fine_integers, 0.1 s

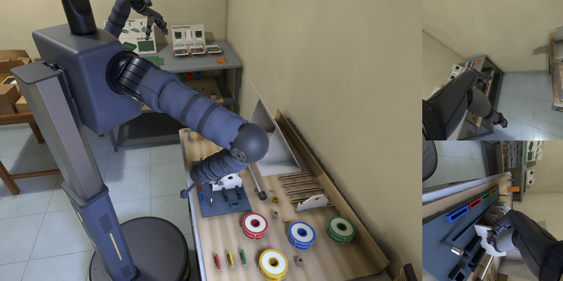R 280 -326 79, 53 -35 -77, 42 90 -12, 0, tips 15 39 124, 20 55 125, 4 52 125, -12 49 121, -28 51 109. L 528 295 481, 0 0 -100, -100 0 0, 96, tips 15 12 123, 21 -106 124, 4 -106 125, -13 -107 122, -28 -104 102. Base. Camera -305 -808 891, 58 53 -62, 67 -75 -1
27988,-32612,7856,4823,24329,-3323,0,1508,3908,12369,1967,5495,12534,389,5212,12480,-1192,4873,12097,-2767,5105,10944,52768,29520,48140,22213,-22202,-6,9600,1503,1198,12309,2111,-10566,12424,398,-10620,12530,-1256,-10691,12154,-2816,-10436,10223,0,0,0

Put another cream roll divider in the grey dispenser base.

27994,-32616,7514,4826,24326,-3323,56,1308,6808,10869,1964,3351,11522,452,4503,12134,-1092,4474,11898,-2705,5090,10909,52781,29520,48134,22213,-22202,-5,9600,1502,1198,12309,2112,-10566,12424,398,-10620,12530,-1257,-10690,12154,-2817,-10436,10223,-28,-2,-2
